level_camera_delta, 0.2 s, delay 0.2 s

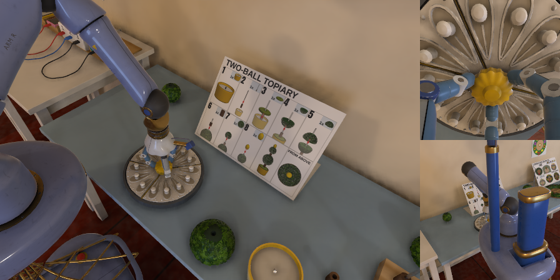R -123 700 532, 0 100 0, -64 0 -77, 47, tips 0 -30 146, 31 16 146, -25 18 146. Base. Camera 743, 3 74 68, 100 -4 0

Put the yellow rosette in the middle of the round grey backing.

R498500502500560501502t500499499i501501500m498501500 B500500500
